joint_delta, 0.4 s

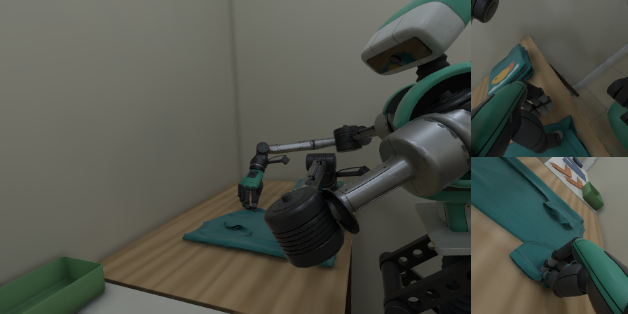R joints 75 48 -71 77 109 -66 -67, 567 -182 817, 4 4 -100, 10 99 5, 0, tips 15 48 121, 23 55 126, 4 54 125, -13 48 122, -28 50 109. L joints 68 31 -82 127 66 -59 -4, 278 -92 834, 0 -5 -100, 9 99 -5, 36, tips 15 -20 124, 21 -72 126, 4 -71 125, -13 -72 122, -27 -73 109. Torso joints 205. Base. Camera 205 773 1160, 40 -90 -15, -92 -40 -6

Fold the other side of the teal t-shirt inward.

R500499500499500500499500t504527484i496478489m501490495r500500500l500500500 L490504491494490510491477t501488498i500509499m500505499r500507500l500507500 B500500500
